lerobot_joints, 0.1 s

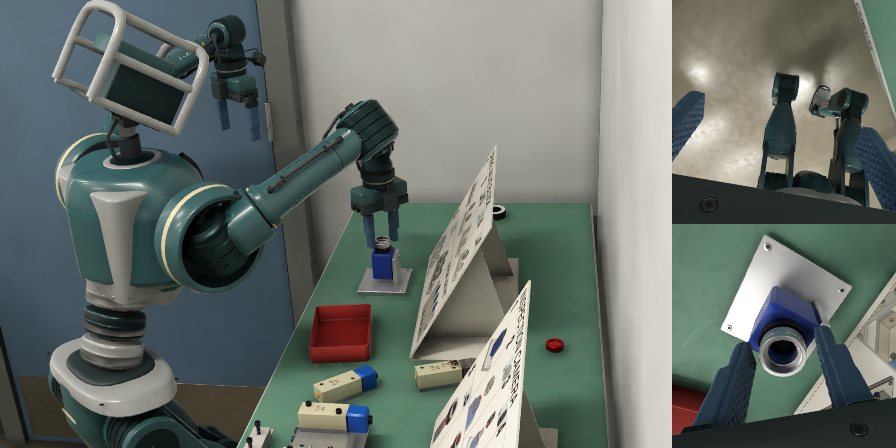R joints 118 16 -130 85 -57 65 150, 504 -90 925, 0 0 -100, 99 -14 0, 44. L joints 113 47 -73 108 -63 115 -111, 367 198 1140, 0 0 -100, 0 -100 0, 110. Torso joints 343. Base. Camera -615 -1495 1740, 53 75 -40, 79 -61 -9
{"right_j1.pos": 118.2, "right_j2.pos": 15.8, "right_j3.pos": -129.5, "right_j4.pos": 85.4, "right_j5.pos": -57.2, "right_j6.pos": 65.0, "right_j7.pos": 150.2, "right_grip.pos": 40, "left_j1.pos": 112.9, "left_j2.pos": 46.8, "left_j3.pos": -73.5, "left_j4.pos": 107.5, "left_j5.pos": -62.7, "left_j6.pos": 115.4, "left_j7.pos": -110.5, "left_grip.pos": 100, "t1.pos": 343.3, "forward.pos": 0.0, "left.pos": 0.0, "turn_left.pos": 0.0}

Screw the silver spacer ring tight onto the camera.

{"right_j1.pos": 115.9, "right_j2.pos": 17.6, "right_j3.pos": -125.6, "right_j4.pos": 85.7, "right_j5.pos": -61.0, "right_j6.pos": 67.5, "right_j7.pos": 126.5, "right_grip.pos": 40, "left_j1.pos": 112.9, "left_j2.pos": 46.8, "left_j3.pos": -73.5, "left_j4.pos": 107.5, "left_j5.pos": -62.7, "left_j6.pos": 115.4, "left_j7.pos": -110.5, "left_grip.pos": 100, "t1.pos": 343.3, "forward.pos": 0.0, "left.pos": 0.0, "turn_left.pos": 0.0}
